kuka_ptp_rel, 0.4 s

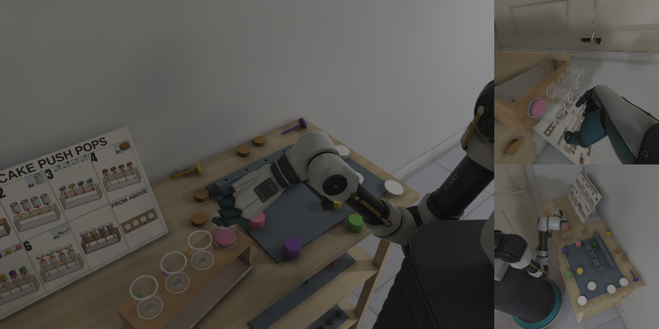R joints 2 5 134 13 -77 -67, 468 -248 216, 64 -42 -64, 55 84 0, 37, tips 15 11 125, 15 82 125, 6 44 74, -10 40 66, -21 39 60. Torso joints 459. Base. Camera 446 299 803, -3 -76 -65, -100 3 1

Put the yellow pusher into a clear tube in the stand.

PTP_REL {A1 3.58, A2 3.82, A3 -2.69, A4 -0.02, A5 -2.21, A6 13.58}
